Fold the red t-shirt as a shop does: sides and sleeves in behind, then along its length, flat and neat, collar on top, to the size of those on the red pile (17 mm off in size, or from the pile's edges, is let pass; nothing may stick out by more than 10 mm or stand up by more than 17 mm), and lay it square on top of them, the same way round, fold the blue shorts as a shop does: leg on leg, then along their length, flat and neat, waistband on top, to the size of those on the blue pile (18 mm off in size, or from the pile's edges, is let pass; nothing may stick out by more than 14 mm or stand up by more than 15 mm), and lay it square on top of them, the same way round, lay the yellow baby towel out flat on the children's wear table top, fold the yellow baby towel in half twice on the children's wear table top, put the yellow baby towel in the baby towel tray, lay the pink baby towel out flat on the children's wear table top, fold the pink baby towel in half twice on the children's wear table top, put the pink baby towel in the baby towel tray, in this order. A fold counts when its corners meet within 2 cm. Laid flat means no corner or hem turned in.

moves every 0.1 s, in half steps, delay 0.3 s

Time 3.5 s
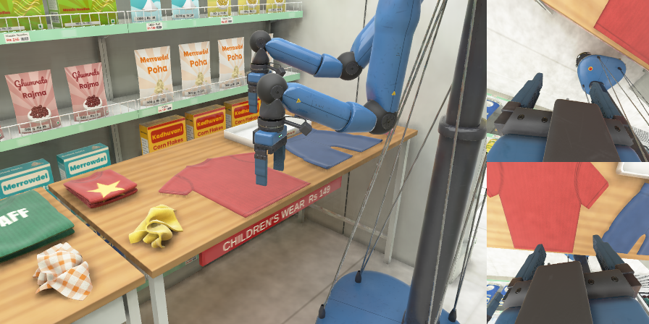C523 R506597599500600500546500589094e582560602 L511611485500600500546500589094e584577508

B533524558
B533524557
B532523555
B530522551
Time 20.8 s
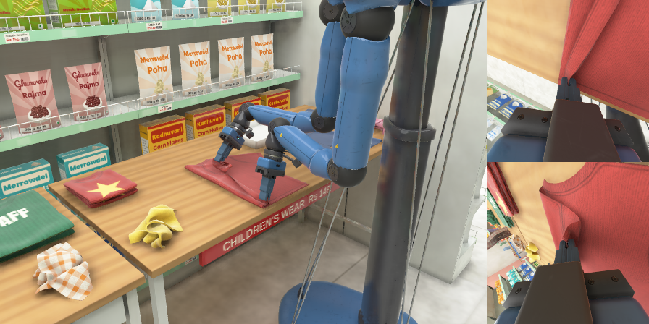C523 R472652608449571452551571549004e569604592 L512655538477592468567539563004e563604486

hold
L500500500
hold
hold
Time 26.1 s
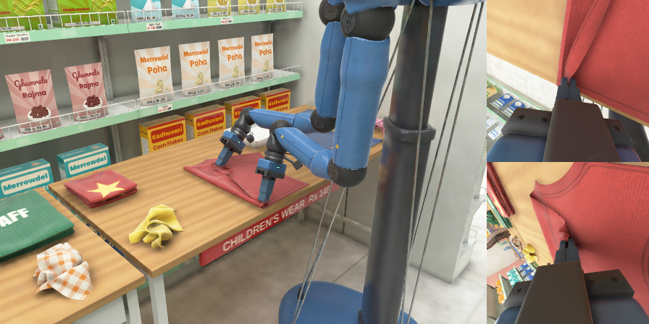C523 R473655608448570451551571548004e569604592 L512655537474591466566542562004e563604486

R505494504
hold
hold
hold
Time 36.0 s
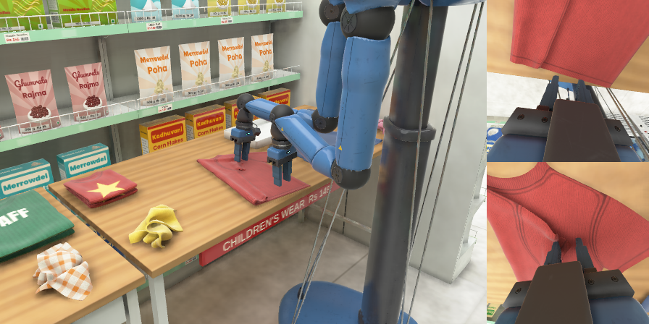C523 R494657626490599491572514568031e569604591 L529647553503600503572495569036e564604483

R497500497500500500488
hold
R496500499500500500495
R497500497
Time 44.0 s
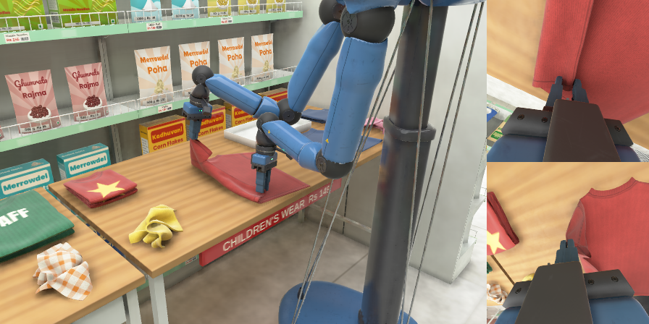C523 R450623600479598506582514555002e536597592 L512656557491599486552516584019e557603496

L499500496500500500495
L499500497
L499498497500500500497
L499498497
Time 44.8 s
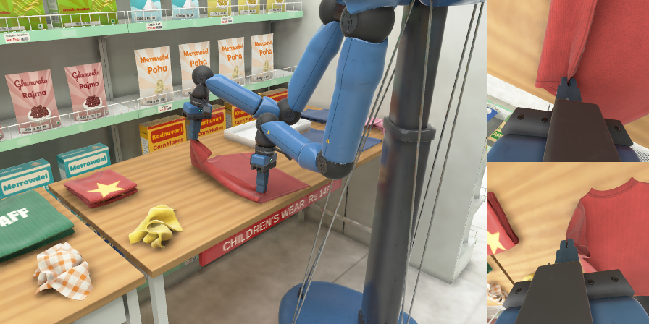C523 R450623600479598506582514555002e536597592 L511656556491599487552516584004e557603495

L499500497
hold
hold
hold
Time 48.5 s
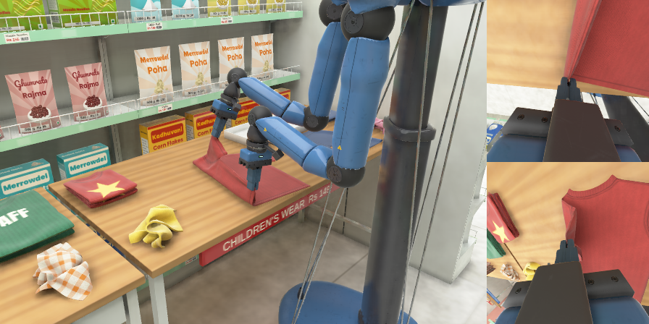C523 R472627614459590485575542551002e564604593 L504645540487599492582515555004e562604485

R531534521487498513500 L516510510496500507500
R530536518488498511500 L514510509494500506500
R528536518489498509500 L514510509494500506500
R524538517489498509500 L512512508496500505500
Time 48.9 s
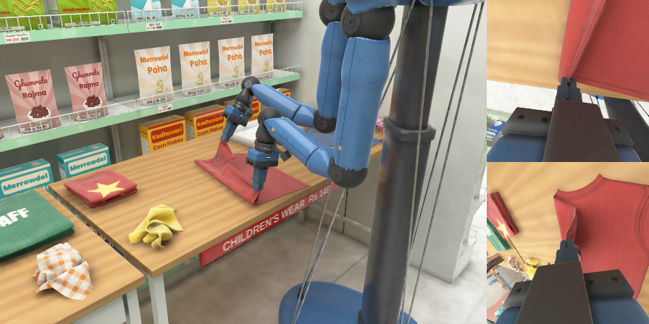C523 R480636620451583474569555547002e572604590 L508648543481597488581522555004e563604484

R523538514489496509500 L510514508497500503495
R519538513489496507500 L508514507495500503500
R515536511492498506500 L508514507
R511534510494500506500 L507514504496500501500
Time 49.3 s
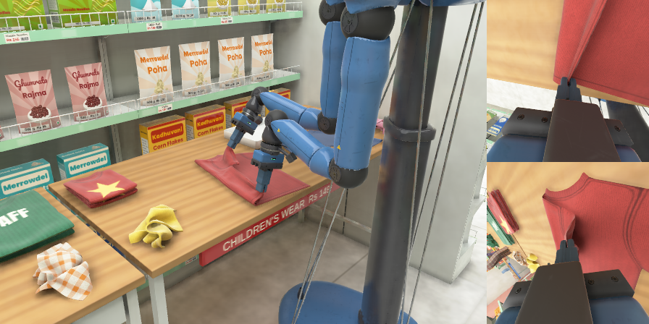C523 R485643623447578466564563544002e574604588 L510650544478596485580527554004e563604485

R511532506496500507500 L508514503495500503500
R507530504496500505500 L506512502
R506526502497500503500 L503510503497500501500
R504514501
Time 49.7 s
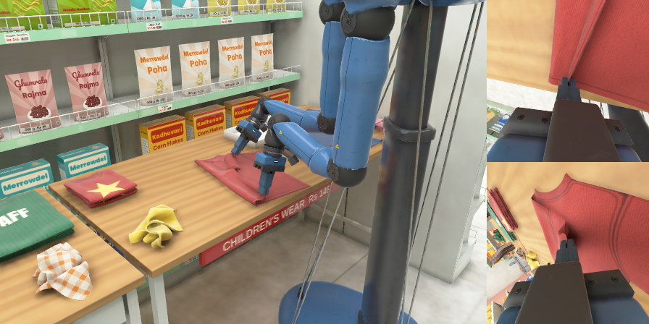C523 R488651625443573462560569541002e574604588 L512654545476595481579530553003e563604486

hold
hold
hold
R493488496503500499500 L499496497502500501500
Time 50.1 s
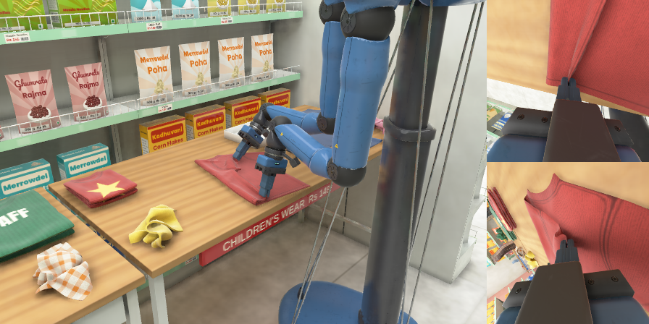C523 R489655626442571460559570540002e574604588 L512655546476595480579531553003e563604486

R488476492506502496500 L496492494503500499500
R485470489509502492500 L492490493503500497500
R481468487509502492500 L490490492506500496500
R475464485509502492500 L488488492506500496500
R474462483511502491500 L486488491506500496500
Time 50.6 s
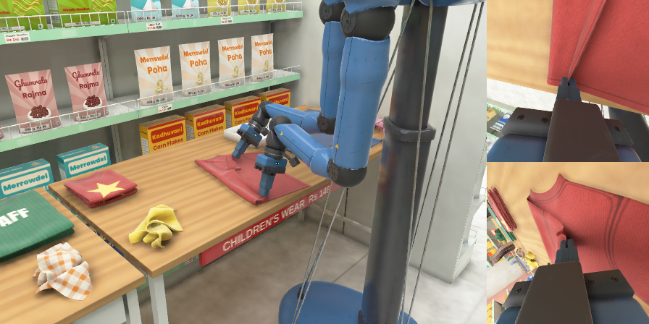C523 R487651624444575464562566542002e575604587 L511654545477596482580529553003e563604486

R473460480512504489500 L486488491506502496500
R471458480513504487500 L484486490506502496500
R469454479513502487500 L485486489506500494500
R465452478513502487500 L485484489507500492500
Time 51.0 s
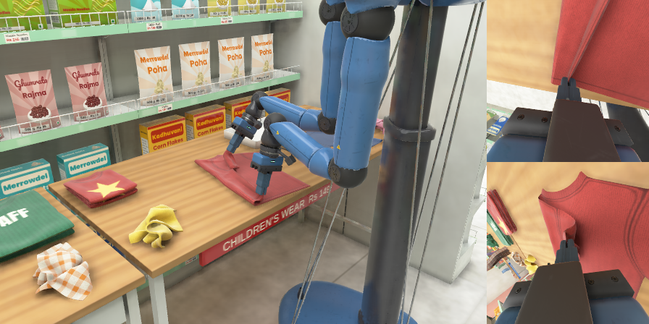C523 R481642620449582472568558546002e574604589 L508651543481597487581523554003e563604484

R464450475513502487500 L484484490508500490500
R462448475515502488500 L482484490508500490500
R460454474515502488500 L483488488506500489500
R459462471515502488500 L483492488505500491500
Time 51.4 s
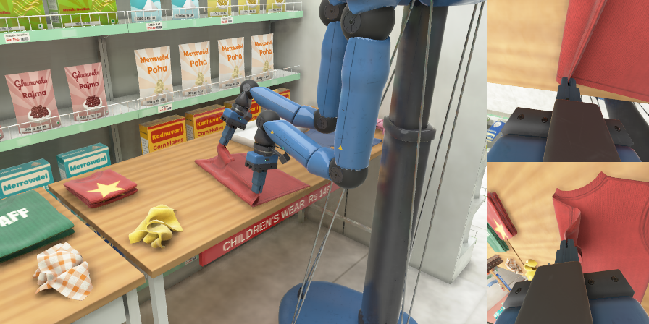C523 R473632615457589482574546550002e567604592 L505648541487599492582515555003e563604485

R458476473513502487500 L485494489505500491500
R460488474513502487500 L484498490506500489500
R460494474513500487500 L484500490505500491500
R461496472510500489500 L487500489507500492500
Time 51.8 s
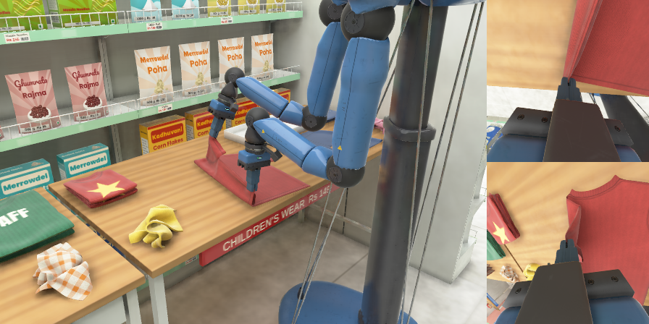C523 R465624610465593492578534552002e554602595 L502646538493600496583507555003e561604486

R464498475510500491500 L488500492507500492500
R468500477510500491500 L488502492504500493500
R469500479509500492500 L490502492502500494500
R474500483506500494500 L492502493504500495500
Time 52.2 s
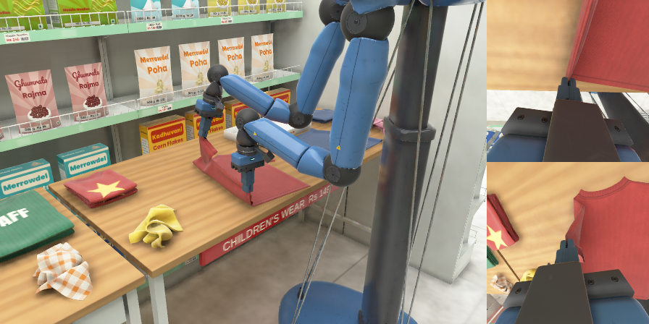C523 R455623604474597501581521555002e543599593 L498646536502600502583498556003e559604487

R492502493501500498500 L499500497501500498500
R509504505497500503500 L505500504497500503500
R517508512496500505500 L508500507496500505500
R519508513494500506500 L511500506498500506500
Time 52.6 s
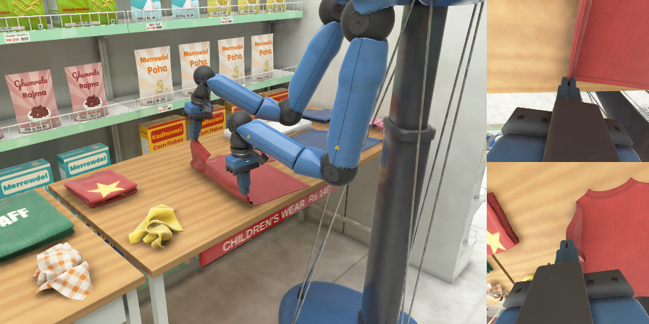C523 R450623600479598506582514555002e536597592 L496646535505600504583494556003e557604487

R521510513494500506500 L509500505498500506500
R523512514493500508500 L508502507496500507500
R523516514493500508500 L510502508496500507500
R527516515493498508500 L513502506496500507500
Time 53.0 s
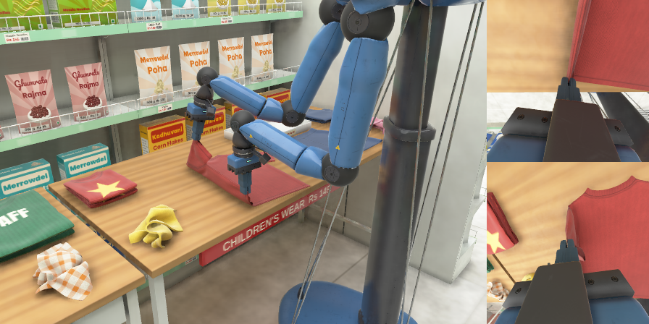C523 R454625603475597502582520554002e542599593 L498646536501600502583498556003e559604487

R528518518491498508500 L515502507495500509500
R528520518490500509500 L514502509495500509500
R526524517490500511500 L512504508494500506500
R527528520488498511500 L512506508494500506500
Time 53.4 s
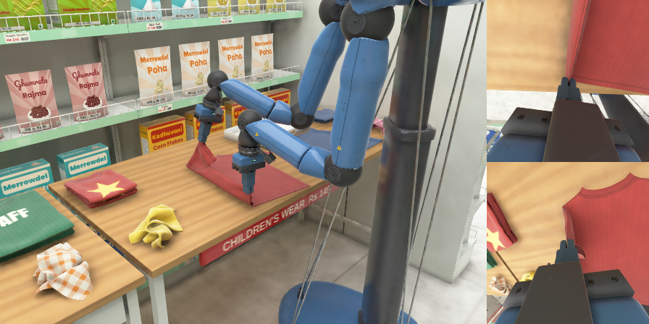C523 R460629606469595495579529554002e552602594 L501647538494600497583506556003e561604486

R529530520488498511500 L512508508495500509500
R529532520487498513500 L512508508495500509500
R530532518487498513500 L513510506496502507500
R530532518487498513500 L512512508496502507500
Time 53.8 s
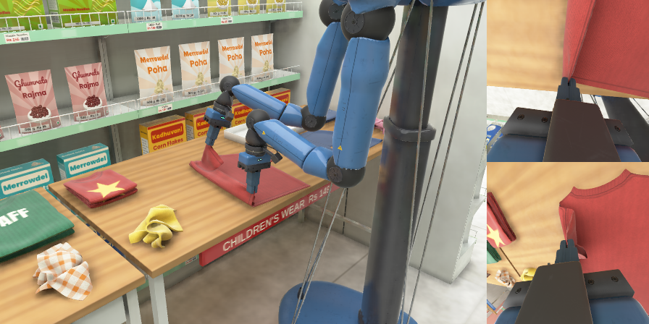C523 R465634610462592488576539552002e562604593 L503648540489599493582513555003e562604485

R530532518487498513500 L512512508496500507500
R529530520487498513500 L512510508496500507500
R527528520488498511500 L510508508496500507500
R528528518489498507500 L508508507494500504500
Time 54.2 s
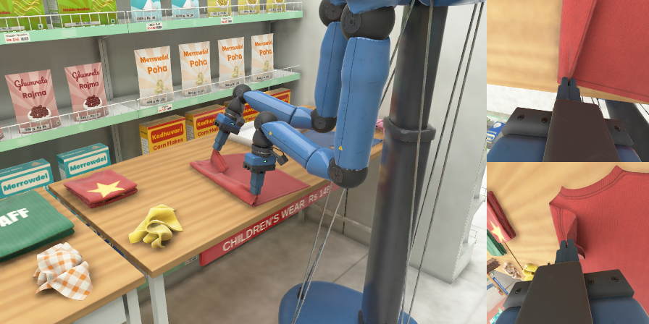C523 R472641614453586478571551548002e570604591 L506651541483598489582520554003e563604484

R526526517489496507500 L511508506495500503500
R524522517489496507500 L509506505497498503500
R524520517489496507500 L509506505497498503500
R524518517492498506500 L508506507497500503500
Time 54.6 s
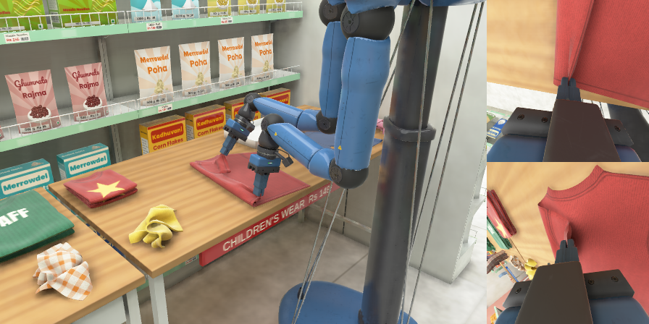C523 R478648618448579469566561544002e573604589 L508653543479597486581525554003e563604484

R522514516494498504500 L507504504497500501500
R521510513497500503500 L505502504497500501500
R519508513499500504500 L505504504497500501500
R518508510499500504500 L506504502497500501500
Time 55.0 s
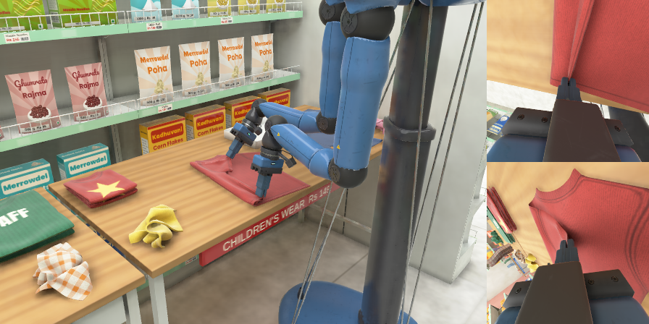C523 R484652622444574462562567541002e573604589 L510654544477596483579529554003e563604485

R516506510497500503500 L506502502497500501500
R514504509 L506502502497500501500
hold
hold
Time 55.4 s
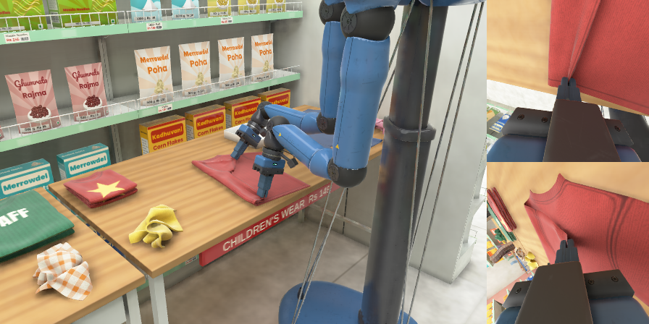C523 R488654625442571461559570540002e574604588 L511655545476595481579530553003e563604486

R500500500
hold
R500498500
R496492499
R493484496503500499500
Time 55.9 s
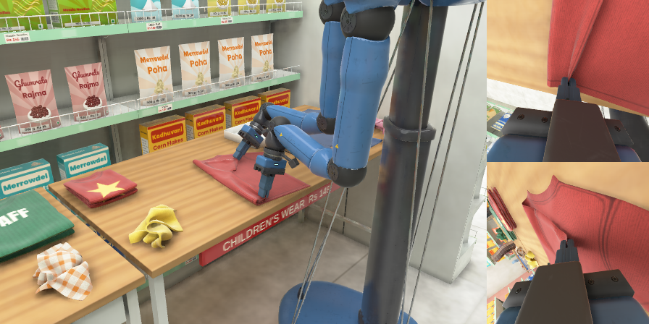C523 R489655626442571460559570540002e574604588 L512655545476595480579531553003e563604486

R492476493504500495500
R489472490504500493500
R487470489504500493500
R486468491504500493500
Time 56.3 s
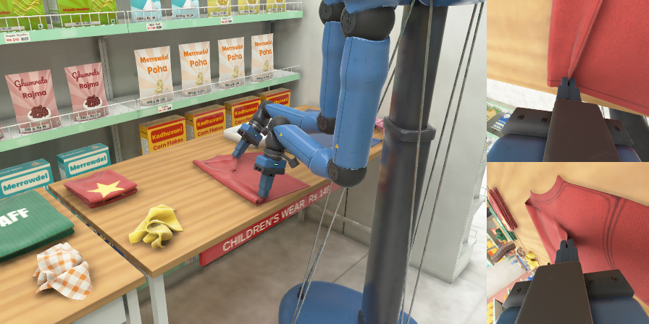C523 R488651625443573462561568541002e574604588 L512655545476595480579531553003e563604486

R484466490504500493500
R482468490504500493500
R484470490504500493500
R487472489504498493500
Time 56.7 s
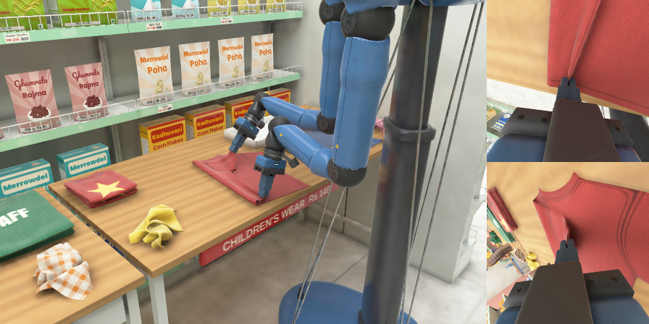C523 R484643622448578465565562543002e573604589 L512655545476595480579531553003e563604486

R487478489504500495500
R488482492501500496500
R493490496501500498500
hold
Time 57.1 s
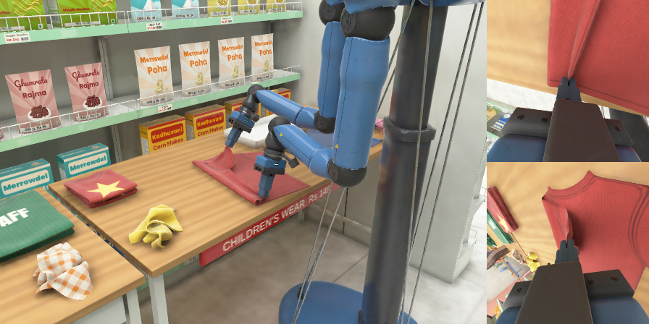C523 R481639621452581468568558545002e571604591 L512655545476595480579531553003e563604486

hold
hold
hold
hold
hold
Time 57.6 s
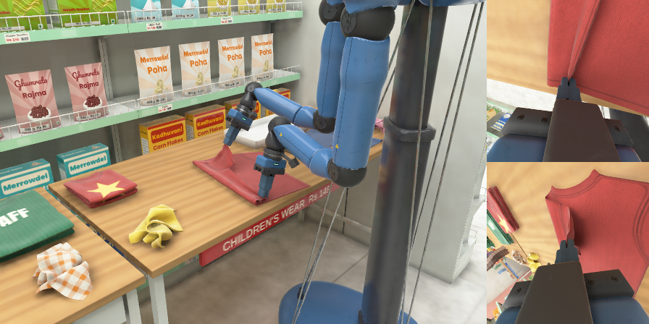C523 R480637620452582468568557545002e570604591 L512655545476595480579531553003e563604486

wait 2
R494492498503500497500
R487486496504500495500
R482484492504500495500
R480482491504500493500
R478478490505500491500
R479480493505500491500
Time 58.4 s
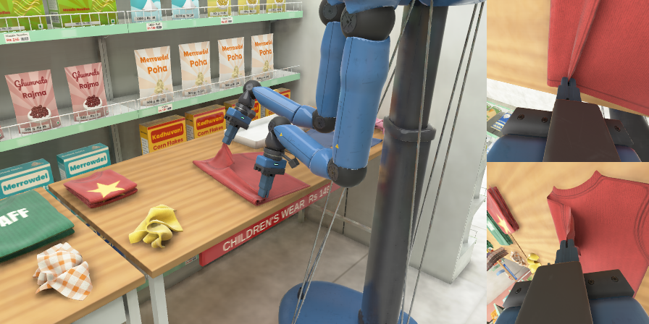C523 R478635619455584470570554547002e568604592 L512655545476595480579531553003e563604486

R481482494504500493500
R485486493504500495500
R492492497
hold
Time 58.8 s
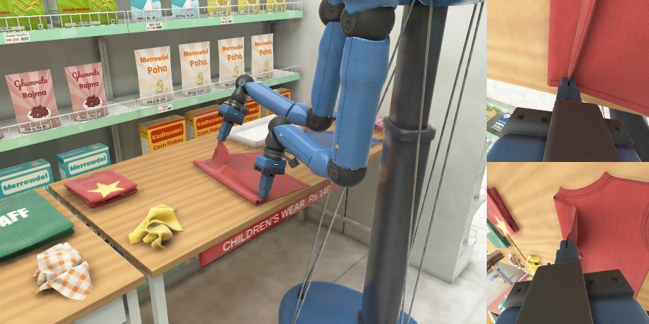C523 R474631618460587473573549549002e562604595 L512655545476595480579531553003e563604486

hold
hold
hold
hold
hold
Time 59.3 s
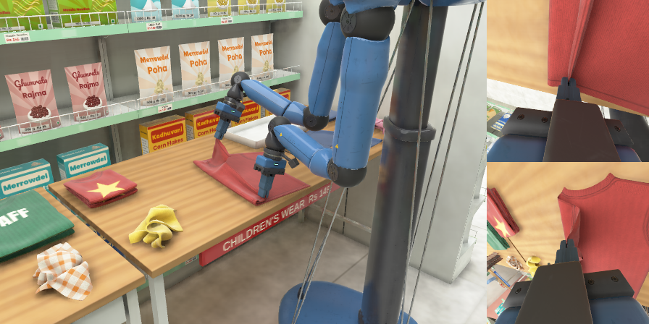C523 R472630617461588474573547549002e561603596 L512655545476595480579531553003e563604486

R500498500
hold
R505504504497500501500
R512510508496500505500
R518516510496500507500
R519518513495500509500
R521520513495500509500
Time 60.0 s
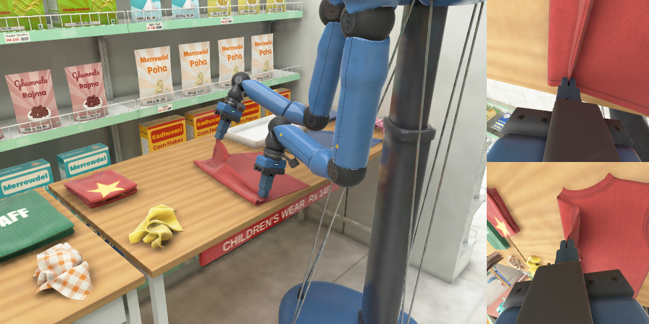C523 R473631618460587472573549548002e563604595 L512655545476595480579531553003e563604486

R523524514492500510500
R524528517492500512500
R524532517494500513500
R527534515494500511500
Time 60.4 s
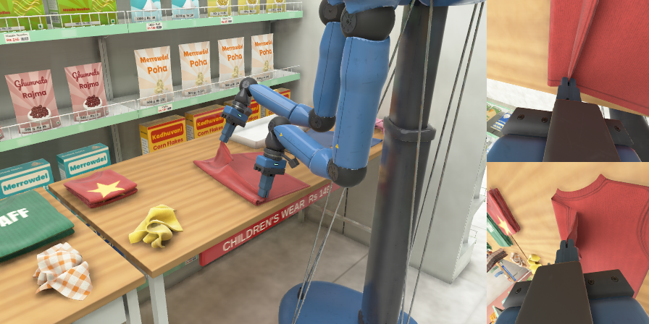C523 R478636621453583468569556546002e568604593 L512655545476595481579531553003e563604486

R527534515492500510500
R523532514493500508500
R521534511495500509500
R518534508496500507500
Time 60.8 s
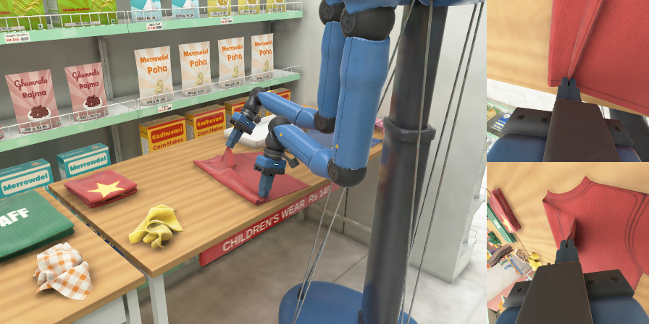C523 R484644625446575463563566542002e572604590 L512655545476595481579531553003e563604486

R515534505496500505500
R512532502
R509528499
R506516500
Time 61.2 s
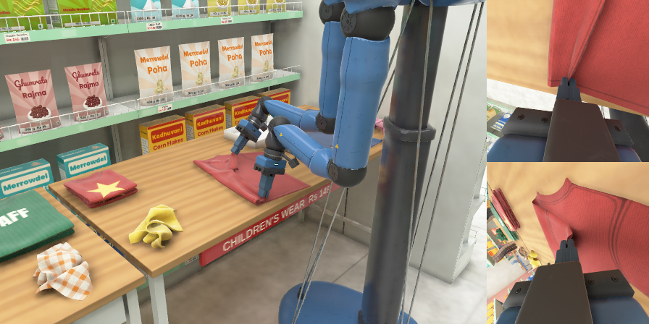C523 R488651626442571460559570540002e573604589 L512655545476595480579531553003e563604486

R504506499499500502500
R500500500
hold
hold
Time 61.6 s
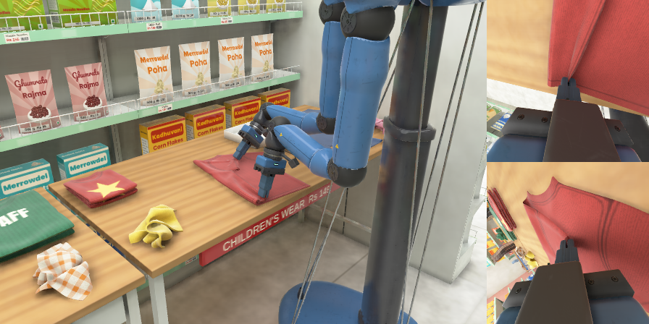C523 R489655626442571460559571540002e574604588 L512655545476595480579531553003e563604486

hold
R500498500500500500505 L499498502500500500515
R500498500500500500509 L499498502501500498509
R502498501 L502498501
R502496501500500500512 L504498501501500498511
R503494499 L505498504503500497500
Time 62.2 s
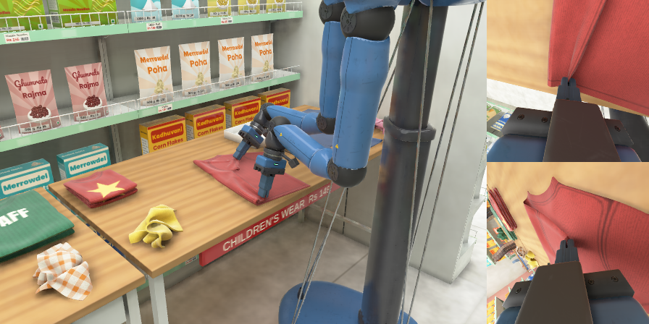C523 R489655626442571460559571540005e574604588 L512655545477595481579530553008e563604486

R502494501501500498500 L507498504506500494500
R509494505504500495500 L513498506507500492500
R516492510504500493506 L520498511510500491504
R521488513504500493500 L525498515512500489500
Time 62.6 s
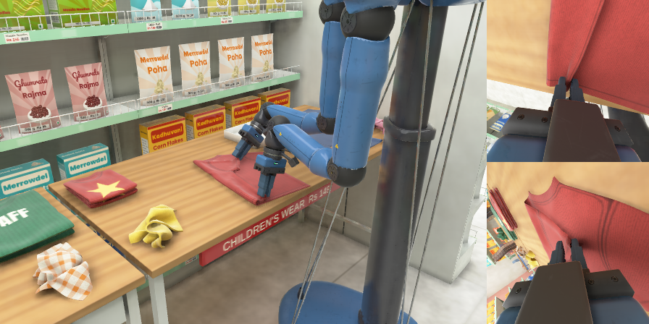C523 R489654627442571460559570540017e574604588 L513655546479596483580527554019e563604486

R524486517504500493500 L526498517512500489500
R524482517508500490500 L522498516510502491500
R521480513510500484504 L516494514508502490504
R518480510510500482500 L513484511508500490500
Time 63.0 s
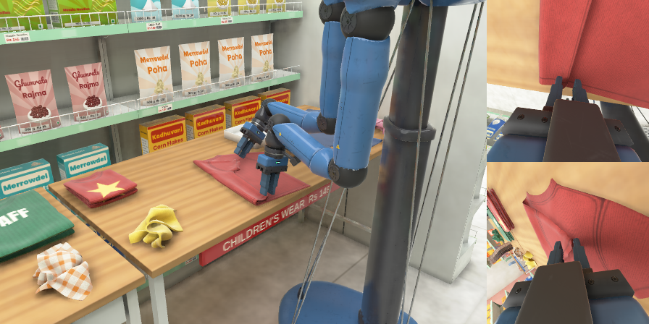C523 R494651629446575463563566542023e574604587 L518654549487599491582516555023e563604485

R518478510513500481500 L511474510508500490500
R518474510513500481500 L510470508505500491500
R518472508512500483500 L508466507505500491500
R517474506511500485500 L507464504504500493500
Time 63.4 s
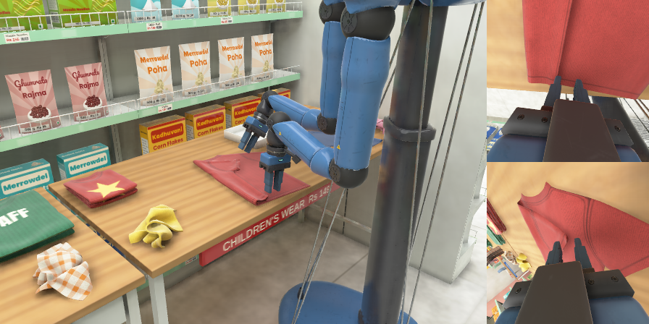C523 R498647632454583469569555546027e574604587 L521652551493600496583508555027e563604485

R513476504510500484503 L506462502504500493503
R509478505509500486500 L503466503504500495500
R509480505506500489500 L501472503502500494500
R505488504 L499484502
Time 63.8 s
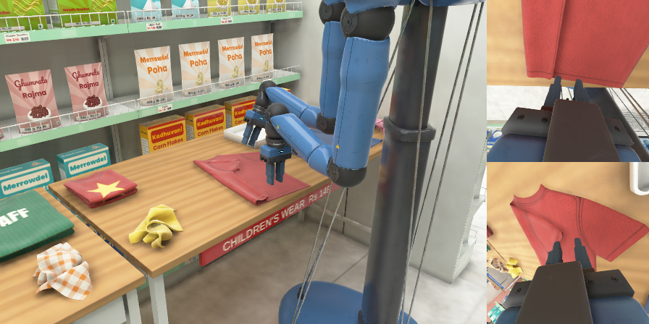C523 R502641634466591477576541551027e573604588 L522644553499600500583500555027e562604486

R501496503501500498500
R500500500
hold
hold
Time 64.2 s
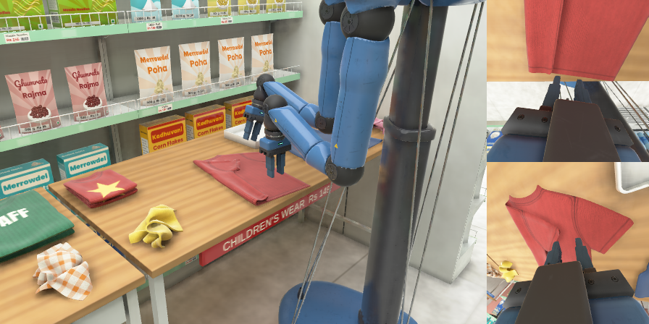C523 R503638634472594481578534552030e572604590 L523639553503600502583497556030e561604487

hold
B500500499
B500502494
B499505488
L501498498 B499508482
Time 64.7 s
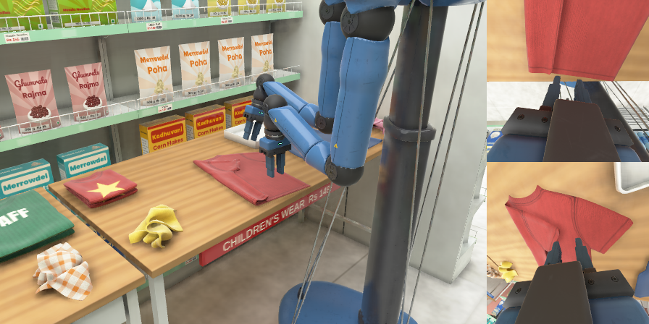C523 R503638634472594481578534552030e572604590 L523639553503600502583497555030e561604487

B499511476
B499514470
B499516464
B500518459
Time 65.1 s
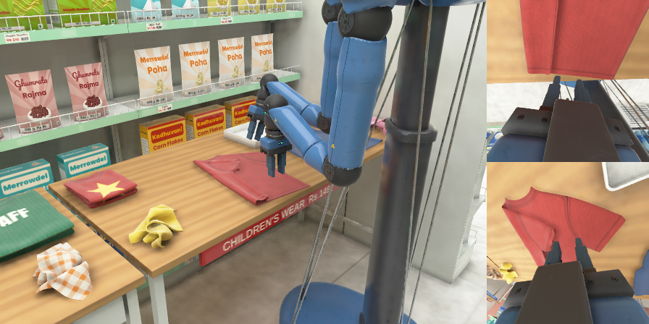C523 R509638636471594482581534547030e575604587 L524639554503600501586497551030e559604486

B500520453
L500500500 B499522448
B499525444
B499527439
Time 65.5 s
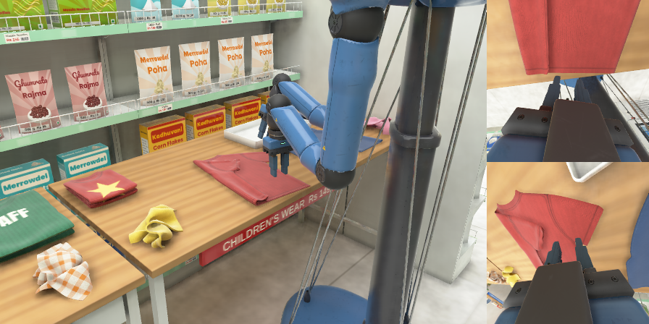C523 R522638637469594486587534537030e582604580 L526639554503600501592497539030e552604482

B499528434
B499530431
B499532428
B500532425
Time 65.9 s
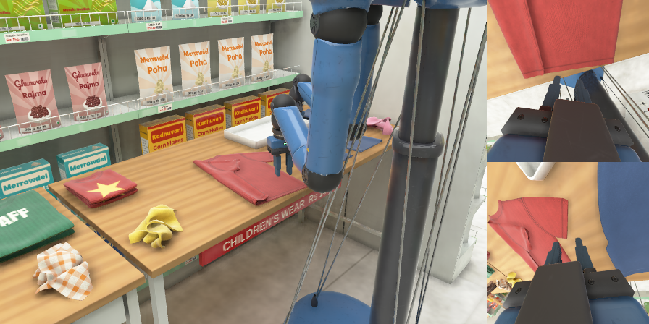C523 R542638636467594492592534520030e590604569 L530639553503600501598497521030e542604478

B500533423
B499535421
B499535419
B500535418
